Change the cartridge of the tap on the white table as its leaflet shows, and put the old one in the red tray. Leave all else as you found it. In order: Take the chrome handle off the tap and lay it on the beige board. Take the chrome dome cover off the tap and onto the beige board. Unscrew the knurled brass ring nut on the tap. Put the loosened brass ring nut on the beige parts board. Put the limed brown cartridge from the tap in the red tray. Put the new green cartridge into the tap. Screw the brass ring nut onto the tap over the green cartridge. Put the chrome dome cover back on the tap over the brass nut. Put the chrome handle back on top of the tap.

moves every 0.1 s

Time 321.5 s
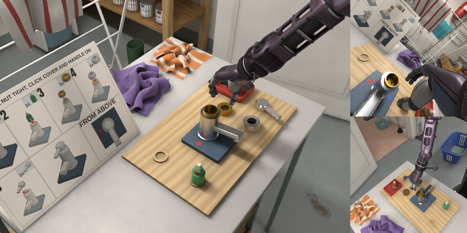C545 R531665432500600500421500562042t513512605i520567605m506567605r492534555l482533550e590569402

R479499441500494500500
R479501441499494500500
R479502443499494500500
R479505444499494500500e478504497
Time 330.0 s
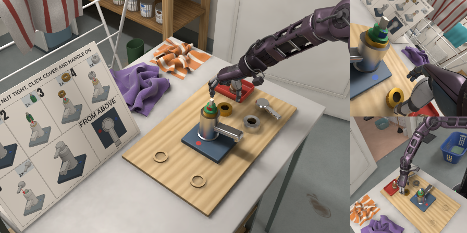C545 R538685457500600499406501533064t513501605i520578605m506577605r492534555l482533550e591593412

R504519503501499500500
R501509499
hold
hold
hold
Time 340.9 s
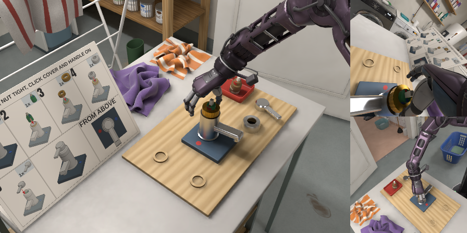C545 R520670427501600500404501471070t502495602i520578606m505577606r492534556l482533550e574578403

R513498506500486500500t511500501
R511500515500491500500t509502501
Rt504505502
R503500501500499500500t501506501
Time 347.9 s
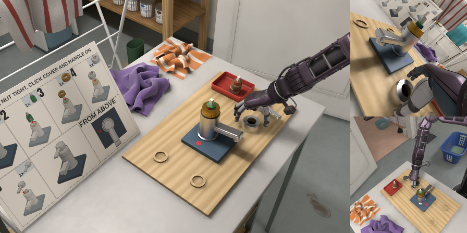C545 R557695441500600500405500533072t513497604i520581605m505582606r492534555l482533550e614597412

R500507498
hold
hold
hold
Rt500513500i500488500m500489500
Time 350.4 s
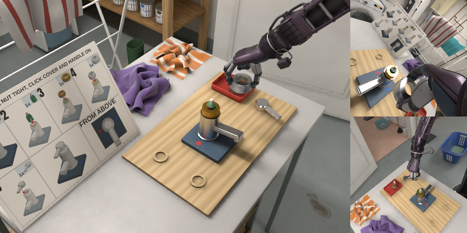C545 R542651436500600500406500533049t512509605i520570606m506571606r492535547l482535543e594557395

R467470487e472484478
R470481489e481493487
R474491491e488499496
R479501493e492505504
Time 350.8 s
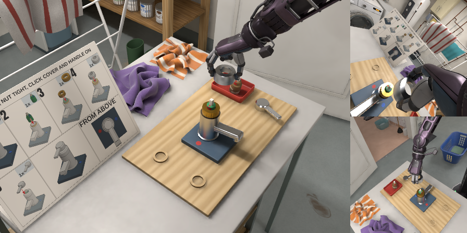C545 R529642431500600500406500533049t513509605i520570606m506571606r491535547l482535543e584553388

R483512494500500500500e495511510
R488523495
R492533496
R496536497
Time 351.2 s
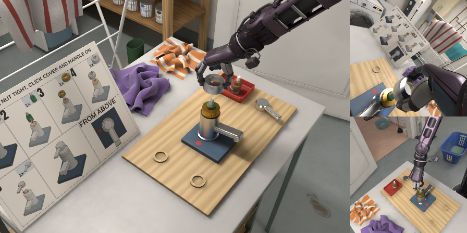C545 R524650430500600499406501533049t513509605i520570606m506571606r491535547l482535543e583559393

R499534498
R500527499
R501520499
R501512499
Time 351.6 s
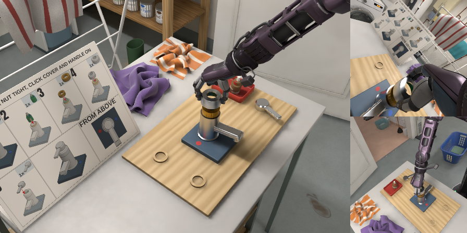C545 R523661430500600499406501533049t513509605i520570606m506571606r491535547l482535543e585568401

hold
hold
hold
R500502498
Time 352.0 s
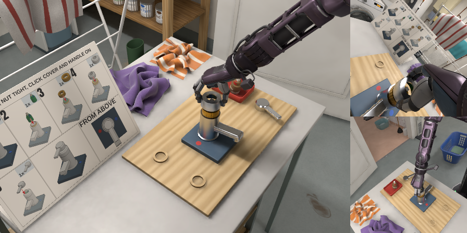C545 R523664430500600500406500533049t513509605i520570606m506571606r491535547l482535543e586569402

R500506497
R500509497
R501510498
R501510499
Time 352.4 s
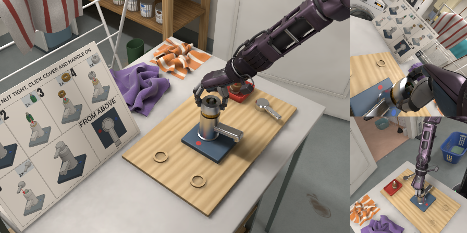C545 R524667429500600500406500533049t513509605i520570606m506571605r491535547l482535543e586572404

R500511499
R500510499
R500508499
R501505499
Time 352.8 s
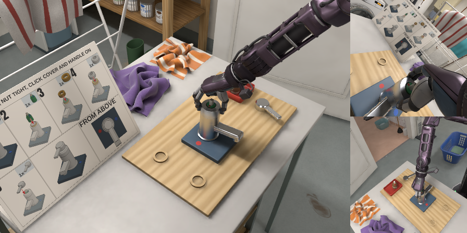C545 R524671429500600500406500533049t512509605i520570606m506571605r491535547l482535543e587576406

Rt503523496m499489498r500501500l500501500
R500502499
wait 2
R500500499
R500498499
hold
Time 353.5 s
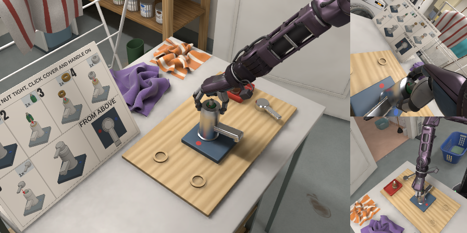C545 R524671429500600500405500533048t513509605i520570606m505571605r491536547l481536543e587576406

hold
R500499499t502517498i499491499m500492499
R500500499t501506500i500497500m500497500
R500501499t500499500i500501500m500501500
R500500499t500497500i500503500m500503500
R500496499t500495500i500505500m500505500
R501490499t500490500i500511500m500510500r500498502l500499503
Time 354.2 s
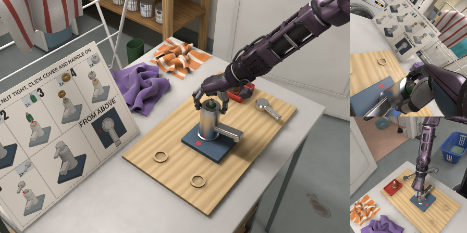C545 R524670429500600499405500533057t513504605i520574606m505575606r491536547l481536543e587576406

R502483500t500492500i500507500m500506500r500497503
R504480501500499500500t500496500r500500504l500499503
R510481505500498500500r500500503
R517485511500498500500r500500502l501498503
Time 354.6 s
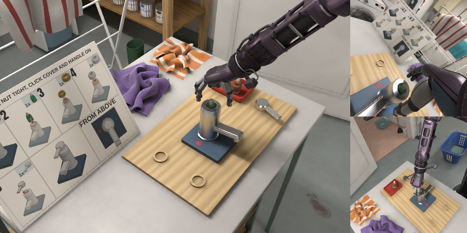C545 R526663431500600500405500531069t513498605i520580606m505580606r491535551l481534546e587569402

R526492518500498500500r500500502
R534498524500497500500r500500502
R539504528500496500500l500500502
R542508530500496499500r500500502
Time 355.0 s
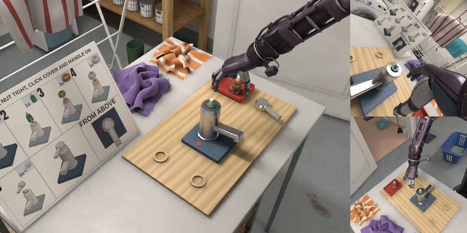C545 R537662439500600499404500528068t513499605i520580606m505580606r491534553l482533549e594569403

R542513530500496499500
R541517529500496500500
R540521529500496500500r500500501
R540524528501496500500
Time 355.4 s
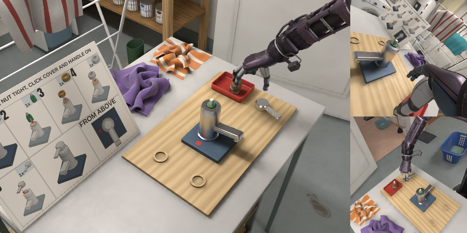C545 R556669453500600499402500522068t513499605i520580606m505580606r491534555l482533550e602577408

R537527526501496499500
R532530522500496499500
R523530516500497499500
R515528510501498500500
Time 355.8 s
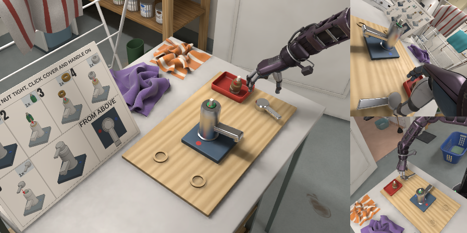C545 R568681461500600499401500517068t513499605i520580606m505580606r491534555l482533550e606590412

R507522504501499500500
R503516501
R500508499
R500503499
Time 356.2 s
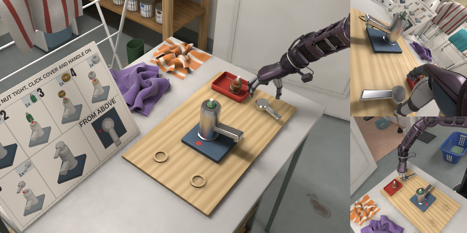C545 R569687462500600500401500516068t513499605i520580606m505580606r491534555l482533550e607598413

hold
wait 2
R500505499500499500500t500501500m500499500
R500511499t500509501i499496501m500496500r500500499l501500499
R500517499500499500500t500502500i500499500m500499500r500499500l501500500
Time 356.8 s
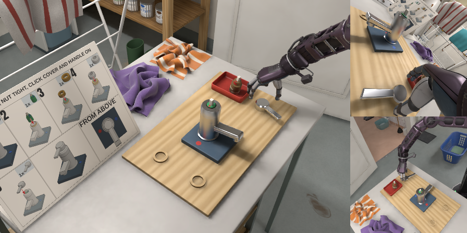C545 R569689462500600499401500515066t513500605i520579606m505579606r491534555l482533550e607600414

R500519499t500510500i499495500m500495499r500500499l501500499
R501518498t500499500i500502500m500499500r500500501l500500501
R500514498t500508500i500497500m500494499r500500499l500500499
R500507498t500496499i500500499m500501500r500500501l500500501
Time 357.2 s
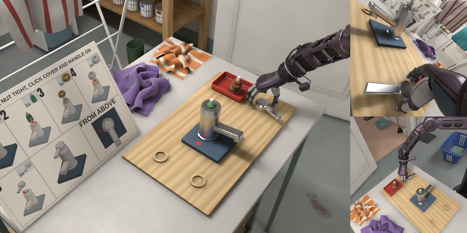C545 R569696462500600499401500515058t513506605i520578606m505575605r492534555l482533550e608607414

Ri500499499
hold
hold
Rt500507500i500493500m500494500
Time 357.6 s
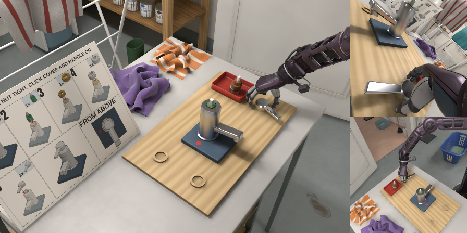C545 R569697462500600500401500515061t513503604i520576605m505576605r492534556l482533550e608607414

Rt500513500i500487500m500488500
Rt500513500i500487500m500488500
Rt500511500i500488500m500488500
Rt500504500i500498500m500495500
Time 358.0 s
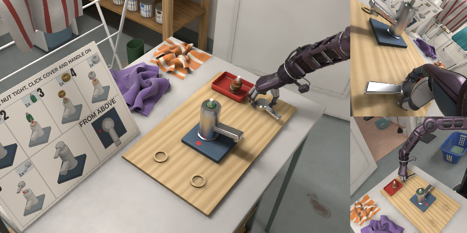C545 R569697462500600500401500515038t512513605i520564606m505564606r492534556l482533550e608607414

Rt501508499i500497499m500497499r500500499l500500499
Rt501519496i499493498m500494497r500500497l500500498
Rt502526494i499489498m500490497l501500498
R500498499t502524494m500489497l501500498
R499493499500499500500t502525493i498486497m500486496r500500498l501500498
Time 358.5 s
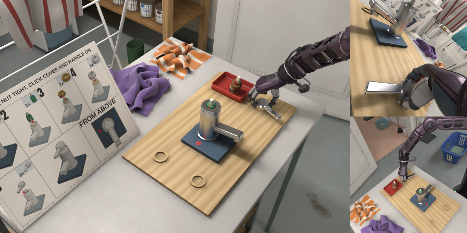C545 R569697462500600499401500515036t513515604i520564605m505565605r492534553l482533548e608607414

R498486498i498485497r500500498
R494478494500497500500r500500498l500500498
R489471490500496500500r500500498l500500498
R482465484500493500500
